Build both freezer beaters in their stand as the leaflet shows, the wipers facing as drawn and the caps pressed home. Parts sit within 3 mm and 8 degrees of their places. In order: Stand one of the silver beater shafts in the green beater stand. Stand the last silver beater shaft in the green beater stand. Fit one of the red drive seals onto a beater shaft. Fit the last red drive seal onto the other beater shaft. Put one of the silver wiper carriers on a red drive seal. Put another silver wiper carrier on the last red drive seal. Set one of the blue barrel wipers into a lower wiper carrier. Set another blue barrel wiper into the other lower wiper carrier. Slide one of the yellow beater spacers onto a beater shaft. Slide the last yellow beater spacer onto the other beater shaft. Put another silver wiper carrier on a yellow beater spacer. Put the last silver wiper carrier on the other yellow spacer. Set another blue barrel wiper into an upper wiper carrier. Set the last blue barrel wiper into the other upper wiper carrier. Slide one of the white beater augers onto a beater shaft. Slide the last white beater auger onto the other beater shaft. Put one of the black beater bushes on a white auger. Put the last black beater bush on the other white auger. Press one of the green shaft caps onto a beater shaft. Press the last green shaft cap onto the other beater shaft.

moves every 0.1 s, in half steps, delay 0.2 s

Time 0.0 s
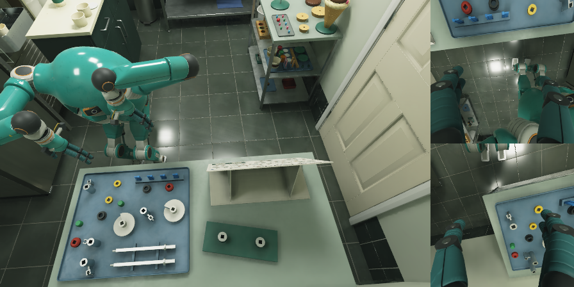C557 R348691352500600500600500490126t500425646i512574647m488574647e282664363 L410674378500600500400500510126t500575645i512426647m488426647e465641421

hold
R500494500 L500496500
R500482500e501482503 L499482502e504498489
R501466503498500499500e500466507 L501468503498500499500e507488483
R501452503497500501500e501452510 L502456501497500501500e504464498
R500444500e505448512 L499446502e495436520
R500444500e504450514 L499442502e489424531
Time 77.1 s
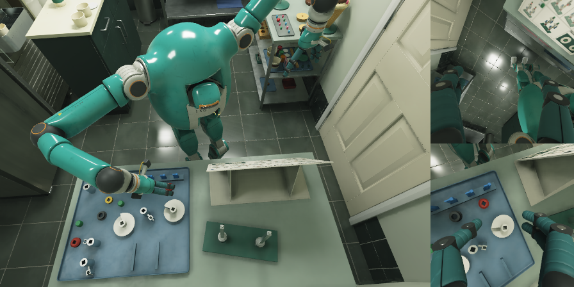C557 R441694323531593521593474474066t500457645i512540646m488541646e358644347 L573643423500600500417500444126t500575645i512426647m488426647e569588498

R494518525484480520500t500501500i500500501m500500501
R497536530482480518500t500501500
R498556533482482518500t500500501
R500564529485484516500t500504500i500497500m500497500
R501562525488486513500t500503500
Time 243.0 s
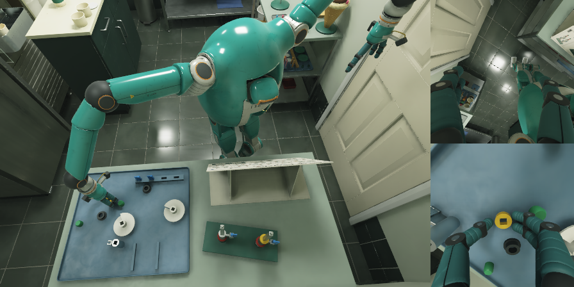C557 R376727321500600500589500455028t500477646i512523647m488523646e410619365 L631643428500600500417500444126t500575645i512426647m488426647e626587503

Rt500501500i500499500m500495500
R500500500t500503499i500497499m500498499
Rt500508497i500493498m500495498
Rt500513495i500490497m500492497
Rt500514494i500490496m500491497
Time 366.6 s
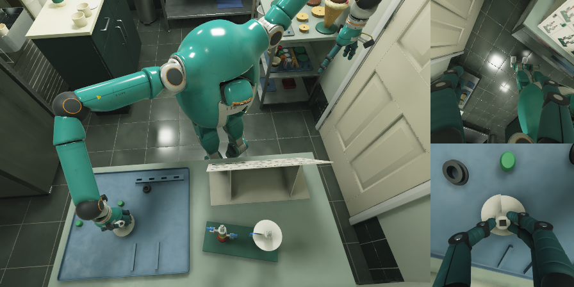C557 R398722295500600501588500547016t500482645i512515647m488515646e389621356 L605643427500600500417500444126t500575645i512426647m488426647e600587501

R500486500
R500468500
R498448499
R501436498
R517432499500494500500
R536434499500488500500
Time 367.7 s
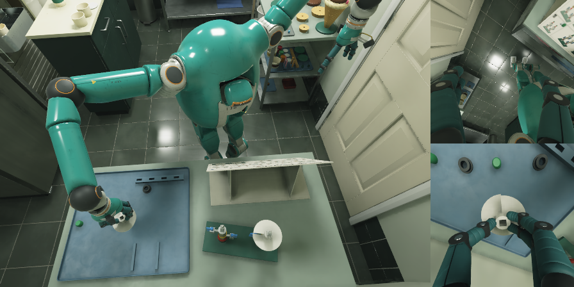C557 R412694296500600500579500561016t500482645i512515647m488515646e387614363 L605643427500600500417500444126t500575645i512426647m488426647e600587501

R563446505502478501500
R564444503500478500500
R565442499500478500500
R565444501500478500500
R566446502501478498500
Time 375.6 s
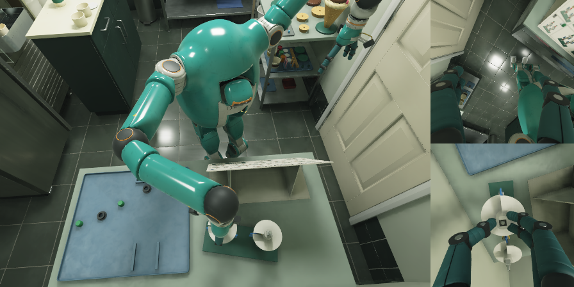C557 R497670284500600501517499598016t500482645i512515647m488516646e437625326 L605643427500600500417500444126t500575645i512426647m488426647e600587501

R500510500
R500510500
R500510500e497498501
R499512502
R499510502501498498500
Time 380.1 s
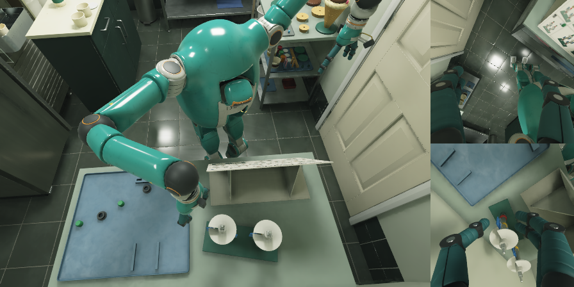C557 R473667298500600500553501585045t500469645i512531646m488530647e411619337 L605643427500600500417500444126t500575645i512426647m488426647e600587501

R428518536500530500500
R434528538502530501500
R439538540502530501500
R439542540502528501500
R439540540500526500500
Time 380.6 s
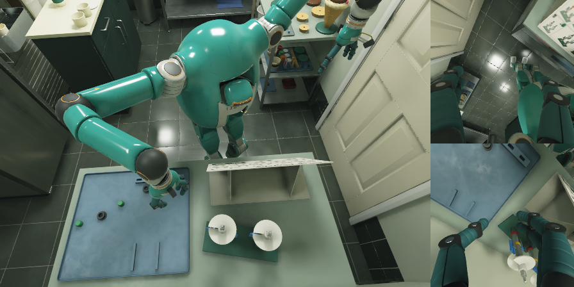C557 R454674308499600500575501566047t500467645i512532646m488531647e394616352 L605643427500600500417500444126t500575645i512426647m488426647e600587501

R438542539501528498500
R436544539501528498500
R436544539500528500500
R438542539500528500500
R437542541500528500500
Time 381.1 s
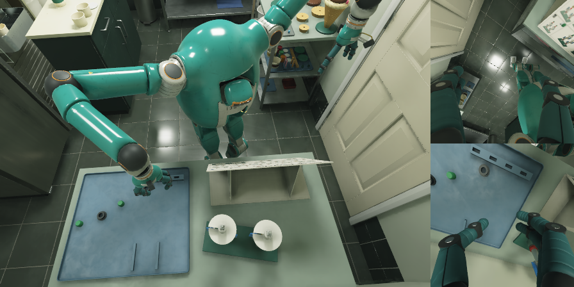C557 R437686319500600500590500543047t500467645i512532646m488532647e384610370 L605643427500600500417500444126t500575645i512426647m488426647e600587501

R439542540500528500500e484486552
R442544539502528501500
R446550533500526500500
R454564526500522500500
R466570517500518500500
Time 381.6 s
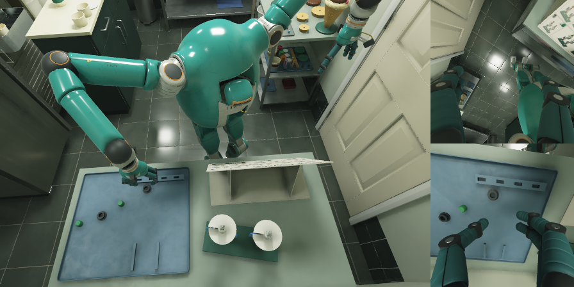C557 R421698330500600500598500518047t500467645i512532646m488532647e381605383 L605643427500600500417500444126t500575645i512426647m488426647e599586501

R474572511499512502500
R483566507499508502500
R492552504500504500500
R497538501
R500520500
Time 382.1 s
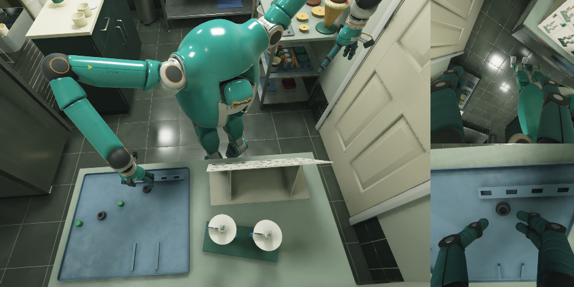C557 R414716333500600500600500508047t500467645i512532646m488532647e382607377 L605643427500600500417500444126t500575645i512426647m488426647e599586501

hold
hold
hold
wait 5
R500506500
R502512501
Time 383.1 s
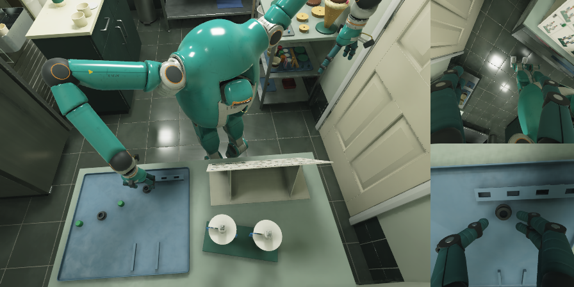C557 R414719333500600500600500508047t500467645i512532646m488532647e383607375 L605643427500600500417500444126t500575645i512426647m488426647e599586501

R501516503
R500518500
R500520500
R500522500
R500520500
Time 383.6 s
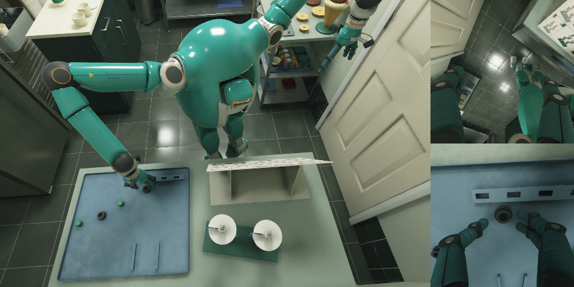C557 R415723333500600500600500508047t500467645i512532646m488532647e383609372 L605643427500600500417500444126t500575645i512426647m488426647e599586501

R500514500
R502510501
R502506501
hold
hold
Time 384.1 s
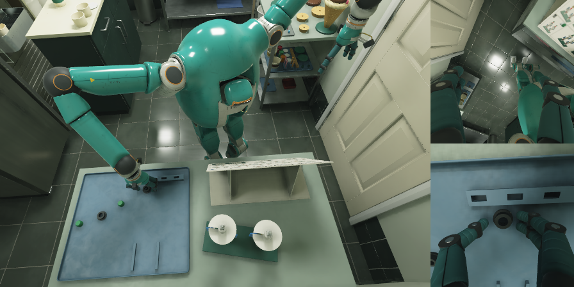C557 R415727333500600500600500508047t500467645i512532646m488532647e384611370 L605643427500600500417500444126t500575645i512426647m488426647e599586501

Rt500504500i500496500m500496500
Rt500505500i500495500m500495500
Rt500505500m500495500
Rt500505500i500495500m500495500
Rt500505500i500495500m500495500
Rt500505500m500495500
Rt500505500i500495500m500495500
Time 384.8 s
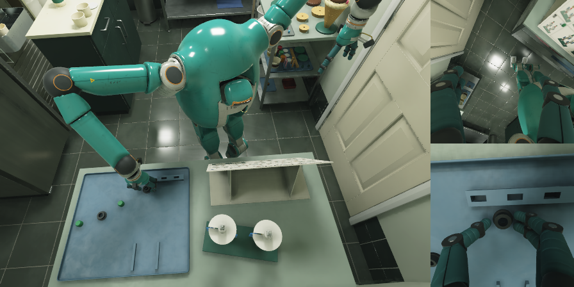C557 R415727333500600500600500508035t500473645i512526646m488526647e384611370 L605643427500600500417500444126t500575645i512426647m488426647e599586501

Rt500505500i500495500m500495500
Rt500505500m500495500
Rt500502500i500495500m500495500
Rt500503499i500498499m500497499
Rt500508497i500495498m500494497
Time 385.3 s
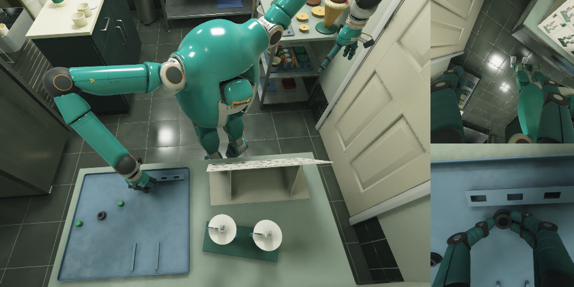C557 R415727333500600500600500508024t500479646i512520647m488520647e384611370 L605643427500600500417500444126t500575645i512426647m488426647e599586501

Rt500513495i500492497m500491496
Rt500513495i500491497m500490496
Rm500490497
Ri500491497
hold
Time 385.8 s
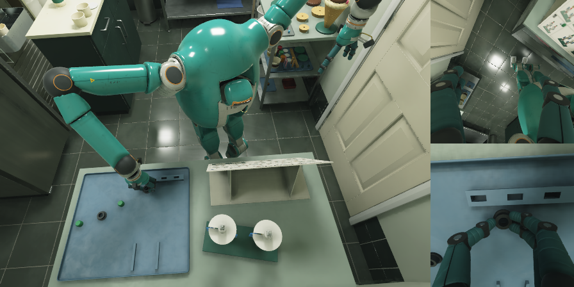C557 R415727333500600500600500508021t500481645i512520646m488519646e384611370 L605643427500600500417500444126t500575645i512426647m488426647e599586501

hold
R500486500
R498468499
R500448500e490484539
R504436499
R523434488
R543436476
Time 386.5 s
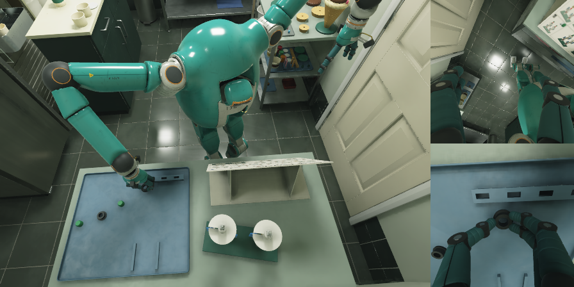C557 R415718333500600500600500508021t500481645i512520646m488519646e382607377 L605643427500600500417500444126t500575645i512426647m488426647e600586501

R554438468
R556440467
R559438466
R559438464
R557440465
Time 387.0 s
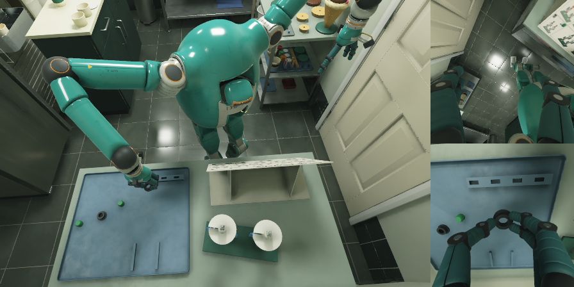C557 R427701326500600500600500508021t500481645i512519646m488519646e383608374 L605643427500600500417500444126t500575645i512426647m488426647e600586501

R556440467
R558438470
R557440472
R560446468
R565454466
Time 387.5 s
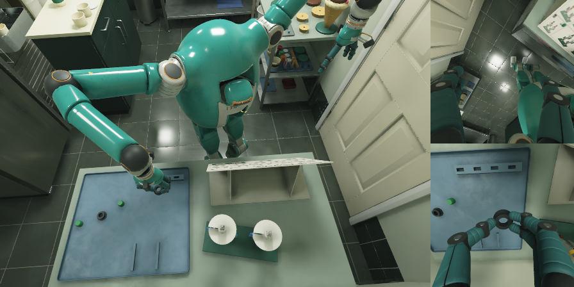C557 R443683317500600500600500508021t500481645i512519646m488519646e387612363 L605643427500600500417500444126t500575645i512426647m488426647e600586501

R569462465
R572464464
R574464464
R574464464e564508442
R574466464
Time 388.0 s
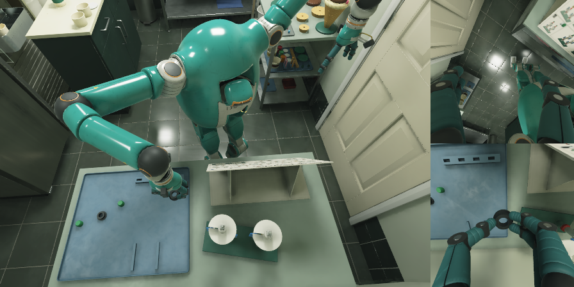C557 R462671308500600500600500508021t500481645i512519646m488519646e400618345 L605643427500600500417500444126t500575645i512426647m488426647e600586501

R576464465
R575462467
R575462469
R573466468
R573470468
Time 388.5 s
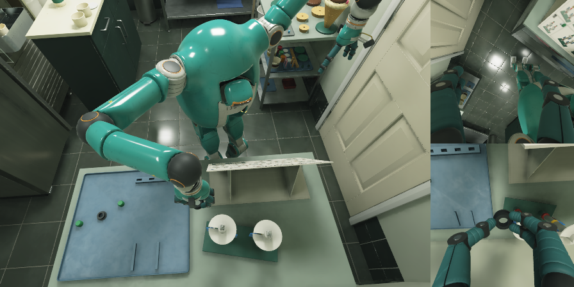C557 R482661298500600500600500508021t500481645i512519646m488519646e421619332 L605643427500600500417500444126t500575645i512426647m488426647e600587501

R577486467
R582504467e587498483
R585512470
R586508472
R584510474
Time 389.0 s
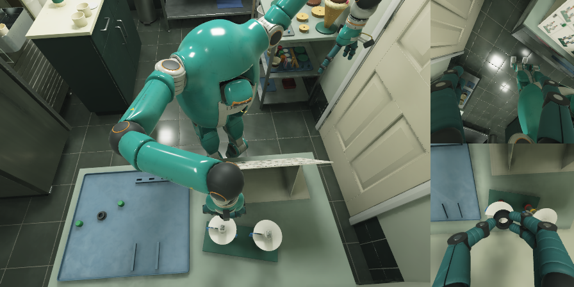C557 R504657289500600501600500508021t500481645i512519646m488519646e445618326 L605643427500600500417500444126t500575645i512426647m488426647e600586501

R580508472
R573514474
R563522478
R550524482
R533518487
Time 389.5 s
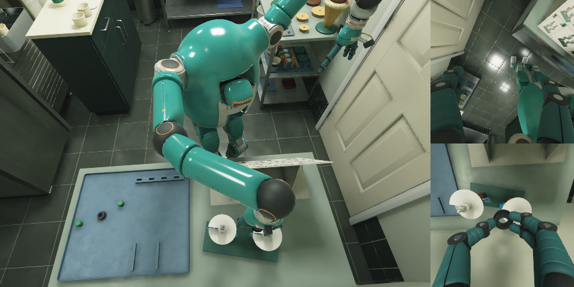C557 R525661282500600501600500508021t500481645i512519646m488519646e472620328 L605643427500600500417500444126t500575645i512426647m488426647e600586501

R517510493
hold
hold
hold
R500502500
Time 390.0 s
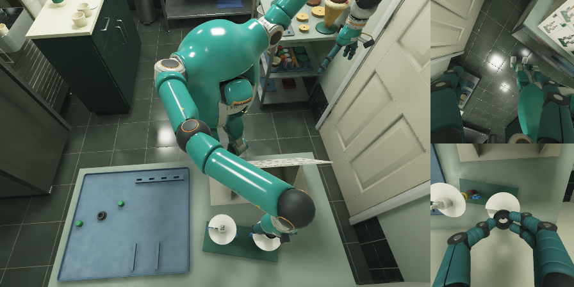C557 R532664280500600500600500508021t500481645i512519646m488519646e479621330 L605643427500600500417500444126t500575645i512426647m488426647e600586501

R501504498
R501506498
R501508498
R500508500
R500508500
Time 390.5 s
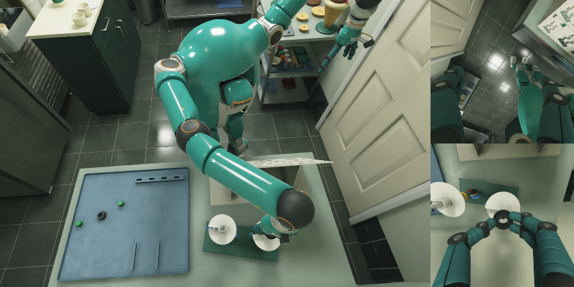C557 R532665279500600500600500508021t500481645i512519646m488519646e479622330 L605643427500600500417500444126t500575645i512426647m488426647e600586501

R501508498
R501508498
R500508500
R500508500
R500508500
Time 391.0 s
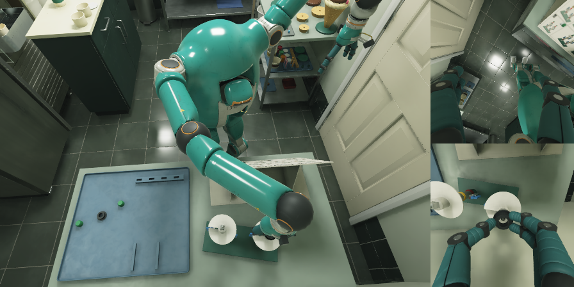C557 R532667279500600500600500508021t500481645i512519646m488519646e479623330 L605643427500600500417500444126t500575645i512426647m488426647e600586501

hold
hold
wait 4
R499502502
R499504502
R498504499
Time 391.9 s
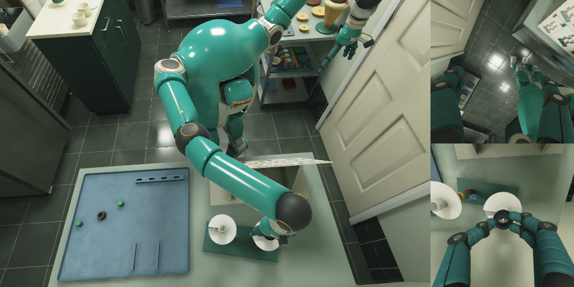C557 R532668279500600500600500508021t500481645i512519646m488519646e478624330 L605643427500600500417500444126t500575645i512426647m488426647e600586501

R500504500
hold
R500504500
R500504500
R500504500
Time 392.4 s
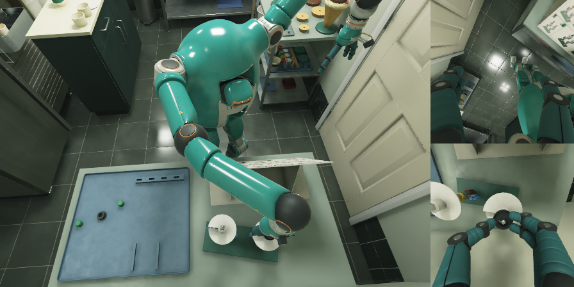C557 R532669279500600500600500508021t500481645i512519646m488519646e478625329 L605643427500600500417500444126t500575645i512426647m488426647e600586501

R500504500
R500504500
R500506500
hold
R500504500
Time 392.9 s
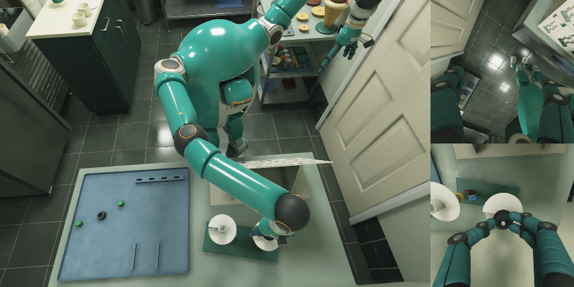C557 R532671279500600500600500508021t500481645i512519646m488519646e477625329 L605643427500600500417500444126t500575645i512426647m488426647e600586501

R500504500
R500506500
R500506500
R500504500
R500506500
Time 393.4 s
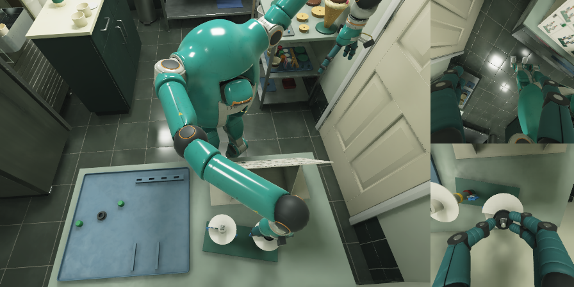C557 R532672279500600500600500508021t500481645i512519646m488519646e477626329 L605643427500600500417500444126t500575645i512426647m488426647e600586501

hold
R500500500
hold
hold
hold
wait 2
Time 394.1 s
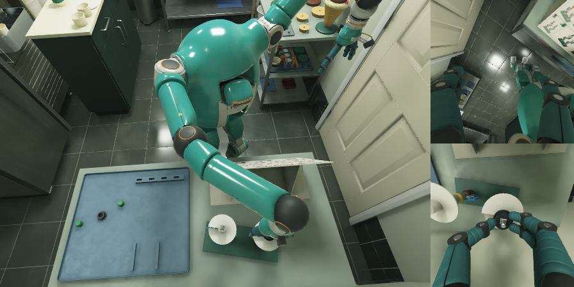C557 R532672280500600500600500508021t500481645i512519646m488519646e477626329 L605643427500600500417500444126t500575645i512426647m488426647e600586501

Rt500509497i500494498m500492498
Rt500503499i500498499m500497499
Rt500499500i500501500m500501500
Rt500498500i500502500m500502500
Rt500497500i500503500m500504500
Rt500496500i500504500m500505500
Rt500489500i500511500m500511500
R498500499i500509500
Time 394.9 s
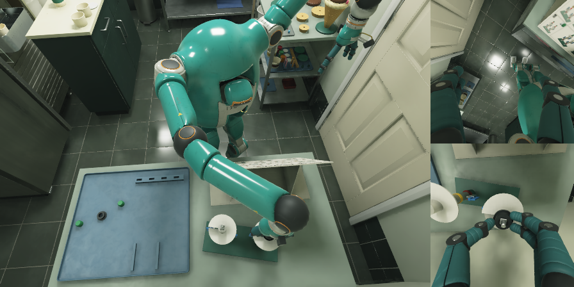C557 R532672280500600500600500508027t500478645i512522646m488522646e477626329 L605643427500600500417500444126t500575645i512426647m488426647e600587501

hold
hold
hold
hold
hold
hold
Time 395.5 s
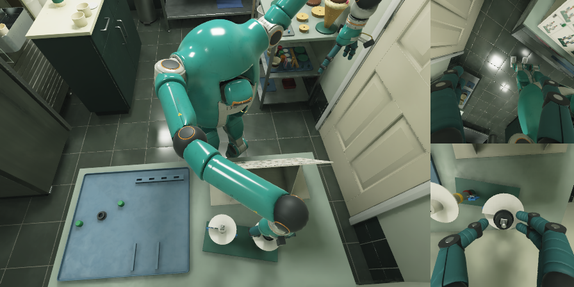C557 R531672279500600500600500508047t500467645i512531646m488532646e477626329 L605643427500600500417500444126t500575645i512426647m488426647e600586501

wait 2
R503484499
R500466500
R494450506
R481446513
R456462522
R428484528
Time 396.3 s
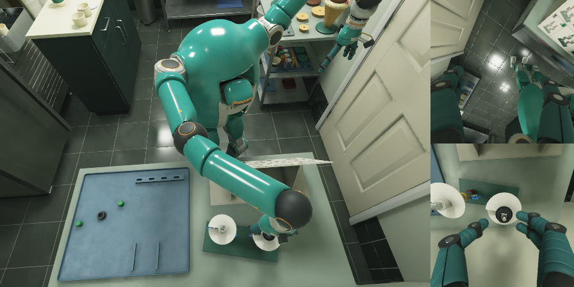C557 R530662281500600500600500508047t500467645i512531646m488532646e476621329 L605643427500600500417500444126t500575645i512426647m488426647e600586501

R413496532
R410498533e387498492
R412496534
R413496532
R415498530
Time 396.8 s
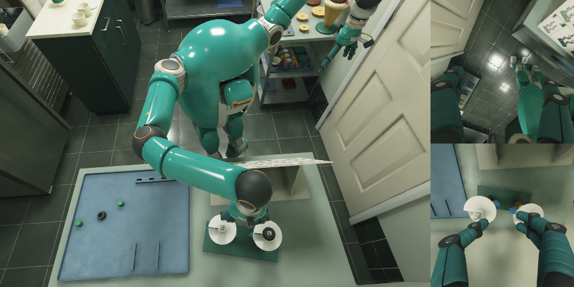C557 R508660289500600499600500508047t500467645i512531646m488532646e445621326 L605643427500600500417500444126t500575645i512426647m488426647e600586501

R414498528
R413504525
R412510521502502501500
R411518516
R414524509
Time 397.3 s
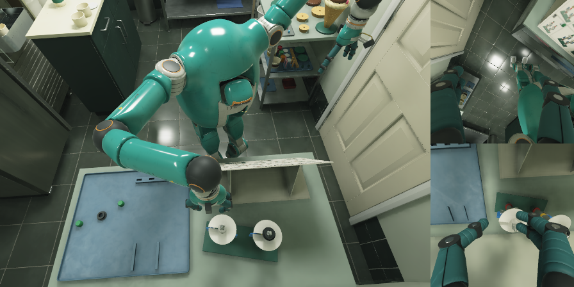C557 R484660296500600499600500507047t500467645i512531646m488532646e421621332 L605643427500600500417500444126t500575645i512426647m488426647e600586501

R415526505502502501500
R415526505
R415526505500502500500
R414528507500502500500
R414530507500502500500
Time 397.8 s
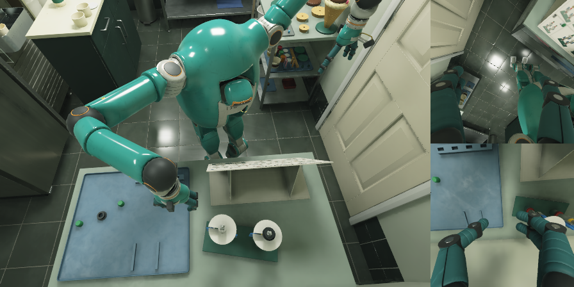C557 R460667298500600500600500506047t500467645i512531646m488532646e402619344 L605643427500600500417500444126t500575645i512426647m488426647e600586501

R417530506500502500500
R417528504500502500500
R415526503500502500500
R415526505500502500500
R415528505500504500500
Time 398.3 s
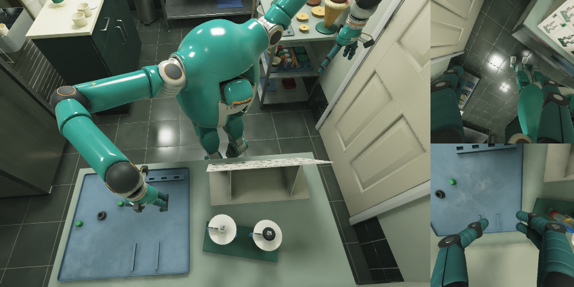C557 R437675300500600500600500504047t500467645i512531646m488532646e390614358 L605643427500600500417500444126t500575645i512426647m488426647e600586501

R415530505
R412530506e483490535
R412530506499502502500
R413530504
R413532504500502500500
